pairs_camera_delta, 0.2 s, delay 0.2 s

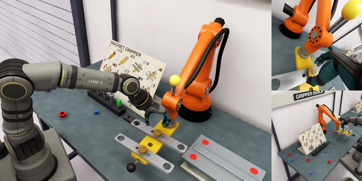R 76 123 812, -2 80 59, 100 -1 4, 46, tips 13 10 104, 18 68 106, 3 69 106. Base. Camera 782, 1 -80 -60

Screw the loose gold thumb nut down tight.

position x=+9 y=+16 z=+0 rotation rx=+0.1 ry=-14.0 rz=-10.5 grip=+1 thumb thumb_x=+0 thumb_y=+0 thumb_z=+0 index index_x=+0 index_y=+0 index_z=+0 middle middle_x=+0 middle_y=+0 middle_z=+0 | base forward=+0 left=+0 turn_left=+0.0
